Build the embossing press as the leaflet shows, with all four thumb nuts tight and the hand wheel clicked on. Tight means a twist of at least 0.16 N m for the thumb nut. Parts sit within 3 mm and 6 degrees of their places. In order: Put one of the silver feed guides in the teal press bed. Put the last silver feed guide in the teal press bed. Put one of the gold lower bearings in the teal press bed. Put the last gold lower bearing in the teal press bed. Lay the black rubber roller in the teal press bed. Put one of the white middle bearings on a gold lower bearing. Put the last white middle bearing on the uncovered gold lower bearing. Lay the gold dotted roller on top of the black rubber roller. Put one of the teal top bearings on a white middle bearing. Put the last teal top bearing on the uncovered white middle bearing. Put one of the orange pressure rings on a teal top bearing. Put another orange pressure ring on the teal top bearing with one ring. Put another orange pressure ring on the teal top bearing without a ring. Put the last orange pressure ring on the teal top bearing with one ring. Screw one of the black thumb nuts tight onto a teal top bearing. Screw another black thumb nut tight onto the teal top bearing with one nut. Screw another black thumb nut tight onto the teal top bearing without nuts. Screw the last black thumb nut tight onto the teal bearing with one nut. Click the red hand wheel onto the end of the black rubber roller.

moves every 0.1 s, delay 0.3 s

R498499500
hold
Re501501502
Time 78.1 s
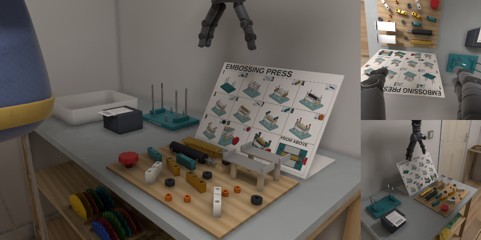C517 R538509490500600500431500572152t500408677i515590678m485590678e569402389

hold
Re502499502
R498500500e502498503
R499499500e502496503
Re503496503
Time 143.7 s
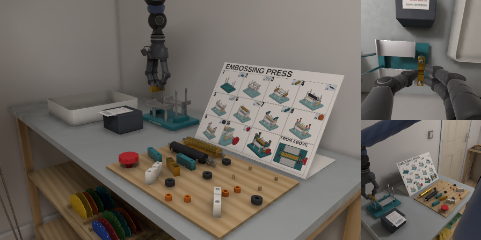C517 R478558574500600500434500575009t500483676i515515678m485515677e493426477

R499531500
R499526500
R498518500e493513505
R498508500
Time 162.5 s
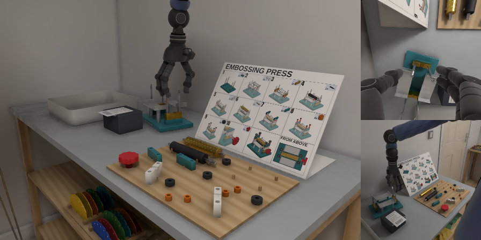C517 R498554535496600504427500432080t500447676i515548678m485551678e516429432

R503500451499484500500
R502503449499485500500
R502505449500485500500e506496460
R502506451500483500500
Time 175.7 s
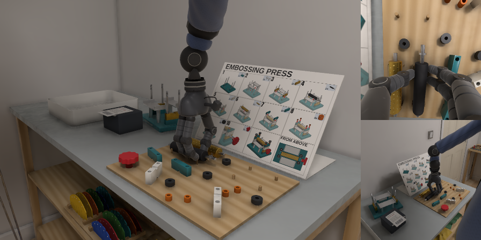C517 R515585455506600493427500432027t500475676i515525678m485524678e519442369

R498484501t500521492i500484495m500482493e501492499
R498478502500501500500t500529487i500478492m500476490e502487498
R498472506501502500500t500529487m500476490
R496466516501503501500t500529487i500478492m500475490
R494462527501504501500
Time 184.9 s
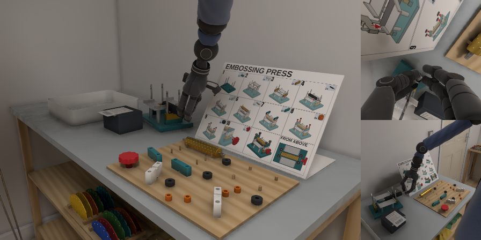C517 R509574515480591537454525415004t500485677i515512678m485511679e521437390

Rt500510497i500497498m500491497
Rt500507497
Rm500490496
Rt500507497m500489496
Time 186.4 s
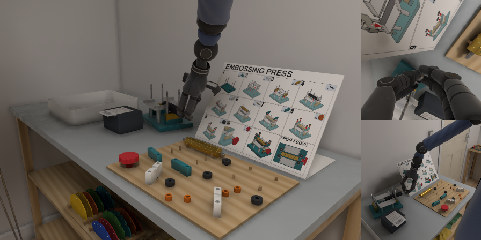C517 R509574516480591537454525415000t500489676i515503675m485511679e521438391

R488499521t500512494i500497499
R490499515t500513494m500484493
R494499507t500514493i500496498m500482492
R498499501t500515493i500495498m500481492
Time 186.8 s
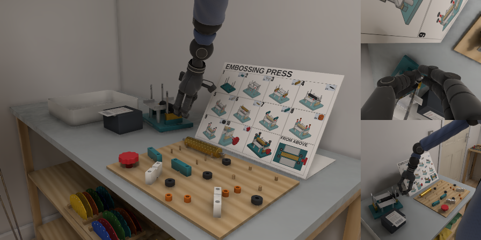C517 R505574523480591537454525415000t500489676i515502674m485511678e521439399

hold
Ri500495498
R499499501500499500500m500480491
R498498504500497500500
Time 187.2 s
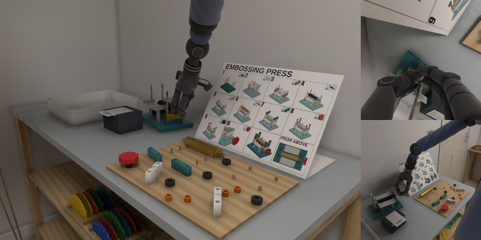C517 R503574526480591537454525415000t500489675i515502674m485511678e521440400

R497497506500496500500
R496495507
R496495506
R496495505500500499500
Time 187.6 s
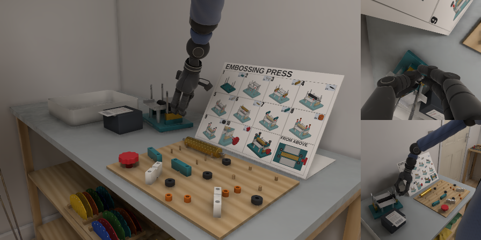C517 R503574527479591537457525413000t500490675i515501674m485511678e521439402

R497495504
R498496502500500500500
hold
hold
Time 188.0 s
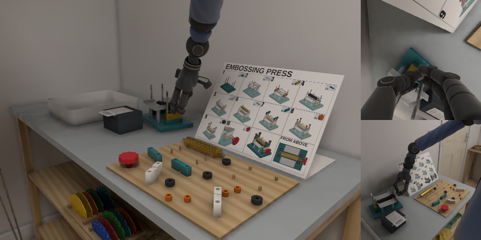C517 R502572530479591536458525413000t500490675i515501674m485511678e521438404

hold
R497498502
R496498504
R495498505
R495498505e499500507
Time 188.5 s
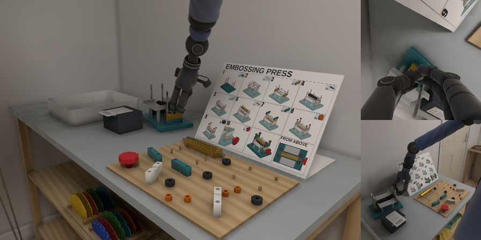C517 R501572530479591536458525413000t500490675i515501674m485511678e521438404

R495498505e499500506
Re500500505
R499498499
hold
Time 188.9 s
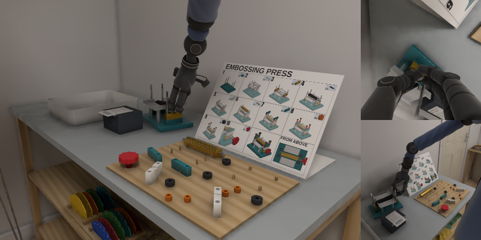C517 R500572532479591536458525413000t500490675i515501674m485511678e520438406

hold
hold
hold
hold
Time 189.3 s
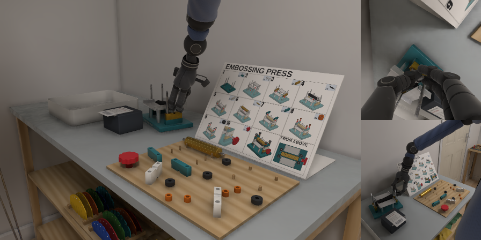C517 R500572531479591536458525413000t500490675i515501674m485511678e521438406

R499501499
R500504498
R500507499t500514494m500479490
R499508500
R499508500
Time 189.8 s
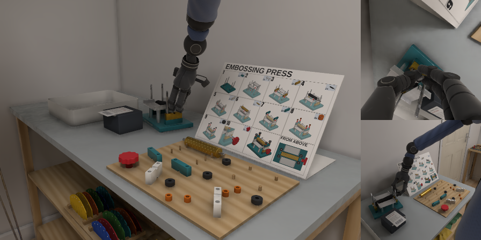C517 R500573531479591536458525413000t500490675i515501674m485511678e520438406

R498507500
R498504500
R498502500
hold
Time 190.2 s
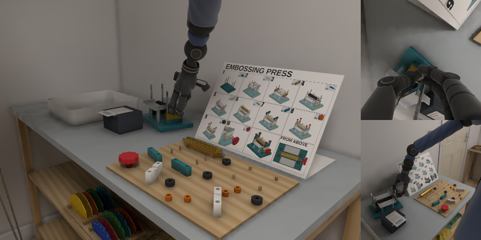C517 R501577531479591536458525413000t500489676i515501674m485511678e520441407

hold
hold
Rt500507497i500497499m500489496
Rt500499500i500499500m500499500
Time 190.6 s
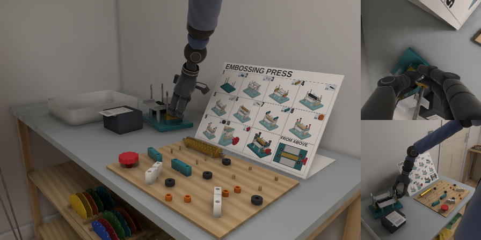C517 R501578531479591536458525413000t500490676i515501674m485511678e520442407

Rt500499500i500502500m500501500
Rt500498500i500503500m500503500
Rt500497500i500504500m500503499
Rt500494500i500509501m500505499
Rt500493500i500510502
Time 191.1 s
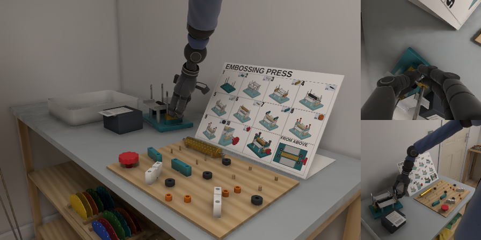C517 R501578531479591536458525413000t500488676i515502675m485513679e520442407

Rt500493501i500509503m500502500
Rt500493501i500506502
Rt500493502
Ri500502501
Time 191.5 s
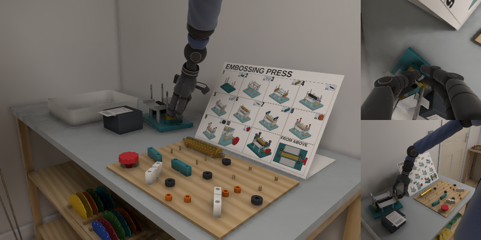C517 R501578531479591536458525413008t500484675i515511676m485517678e520442407

Rt500494502i500502501
R501496499
R504493492t500493503
R505489488
R504486488t500503500
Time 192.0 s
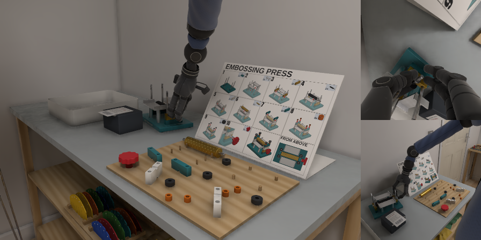C517 R501578530479591536458525413013t500481676i515516678m485517678e520441406

R503487492t500505499
Rt500505499
Rt500503499
R499499501
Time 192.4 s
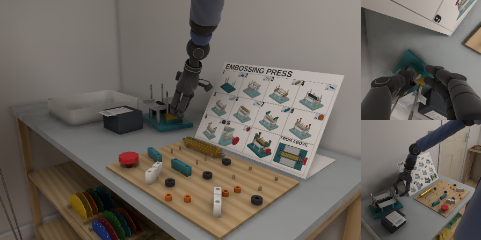C517 R503573526479591537458525413017t500477678i515517678m485517678e521438401

hold
R499488500t500492500i500508500m500508500
R499469500t500484500i500517500m500516500
R498456494498500499500t500477500i500523500m500523500
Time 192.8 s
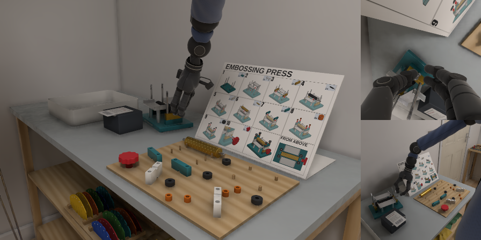C517 R504573526479591536458525413013t500481677i515517678m485517678e521438401

R494455484495501497500t500476500i500525500m500524500
R492463473493502497500e502471486
R490477460493502497500e502477479
R488491452494501497500e500486472
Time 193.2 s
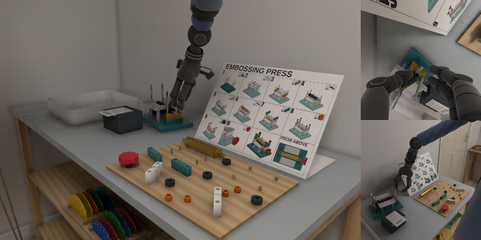C517 R503557522481592534458524413058t500459677i515539679m485539678e522428396

R487500447494501498500i500501500
R489501449495501499500m500501500
R487507448494501499500
R488506449494501498500
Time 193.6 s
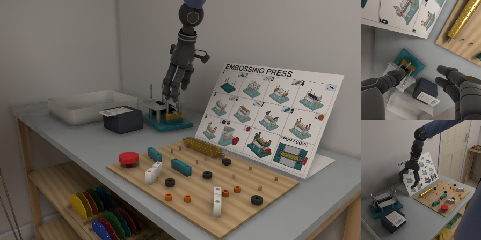C517 R499550502487595527456519412075t500450677i515548678m485548678e523420383

R488506450495501497500e496496470
R487506449495501498500
R487505449494501498500
R489504450494502498500
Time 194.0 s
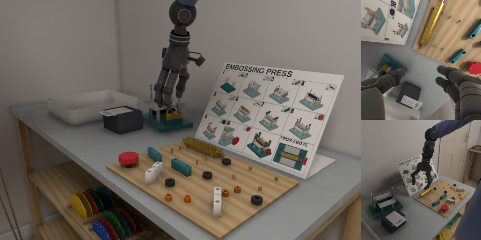C517 R495554482490597521455514412076t500450677i515548678m485548678e521419368

R488506450494502498500
R488507450495501498500e491500468
R488508450495501498500
R488513452495501498500
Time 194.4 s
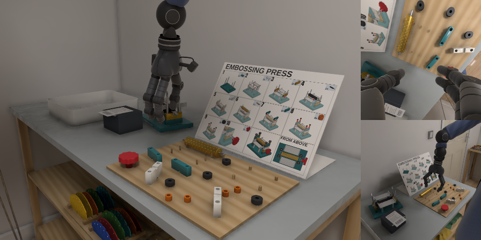C517 R490557459493599514453509412076t500450677i515548678m485548678e518420353

R488520454494501498500
R491526464494502497500
R494532480494502497500e503515508
R497528491e504511514
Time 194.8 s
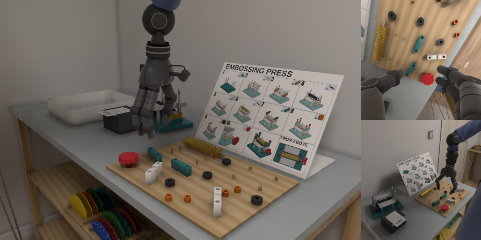C517 R485564434497600506452504412076t500450677i515548678m485548678e513422340

R498513498498500499500e502506506
hold
hold
hold
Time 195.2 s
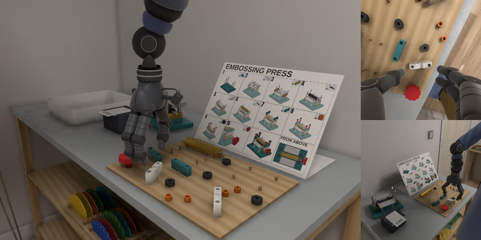C517 R484575428500600500450500413076t500450677i515548678m485548678e515427344

hold
R499507502e498511496
R500516503e497519497
R500519502e497519499
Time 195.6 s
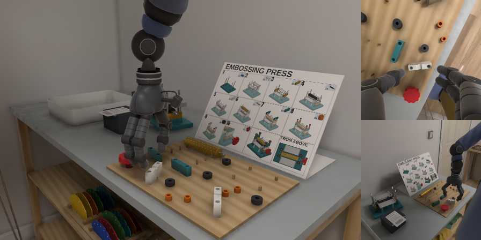C517 R484575427500600500450500413076t500450677i515548678m485548678e514427344

R499517501
R498513500
R498508500
R499504501
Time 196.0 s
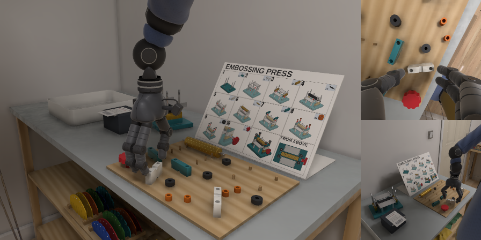C517 R484582428500600500450500413076t500450677i515548678m485548678e514435345

hold
hold
hold
Rt500508500i500492500m500492500
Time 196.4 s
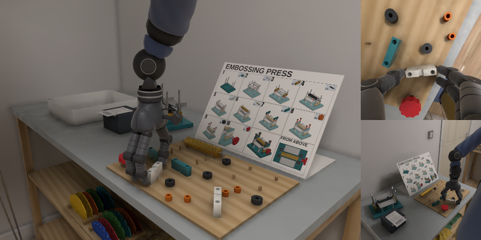C517 R484586428500600500451500413076t500450677i515548678m485548678e514436345

Rt500512500i500488500m500488500
Rt500512500i500488500m500488500
Rt500505499i500496499m500497499
Rt500516496i500486497m500492498
R498499500t500527491i500476494m500484495
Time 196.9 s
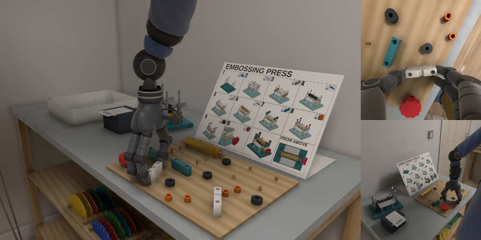C517 R484586428500600500451500413062t500457677i515544679m485538678e514436345

Rt500529491i500473493m500483495
Rt500530491i500466492m500484496
Ri500463491
Rt500525493m500495500
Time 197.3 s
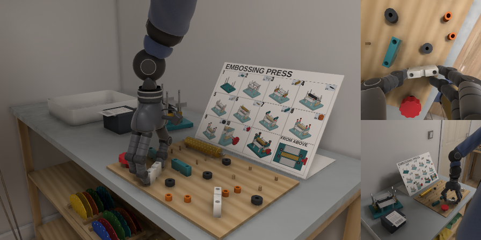C517 R484586428500600500451500413051t500463675i515547678m485524674e514436345

Rt500522494i500467494m500501501
R499492500t500519496i500470495m500504502
R499480500t500517496i500471495m500506502
R498470505500502500500t500516496i500472495
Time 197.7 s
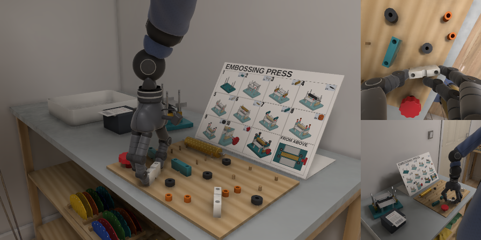C517 R484585428500600500451500413046t500464675i515549678m485516673e514436345

R498463515500506500500t500515497i500473496m500504501e503484505
R498465527499508500500i500469494e509484520
R498470540499507501500t500515496e512488534
R497476548499507501500e513492544
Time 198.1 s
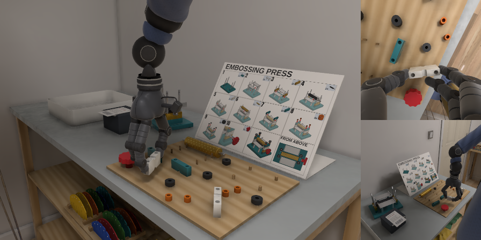C517 R484574431500600501447501415049t500464676i515549679m485521675e514431344

R496482550499506500500e512495550
R496485551499505500500
R496487551500506500500i500472495
R496487551500506500500
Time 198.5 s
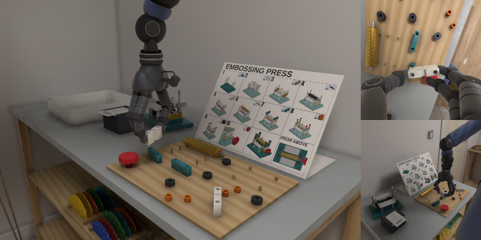C517 R483563453499600500437499422050t500462676i515547679m485523675e520427364

R496487552500506500500e504496548
R497487552500507500500e502496547
R497487552500507500500e500498544
R496488551500506500500e498497545
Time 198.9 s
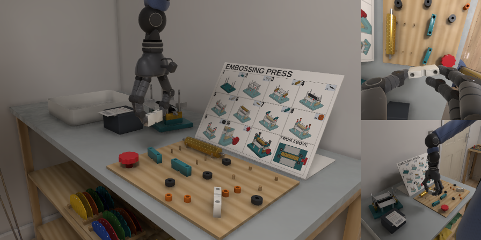C517 R482558476499600499430499429050t500462676i515547679m485523675e523425386

R496488552501506499500
R496488552501507499500
R496487551500507500500
R496487551500506500500
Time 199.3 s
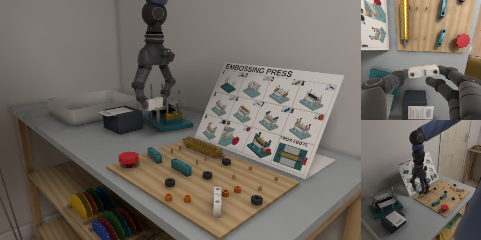C517 R481554497499600499424499435050t500462676i515547679m485523675e522424408

R496488551501506499500e490498543
R496488551501507499500e489495542
R496487551501507500500
R496487551500506500500
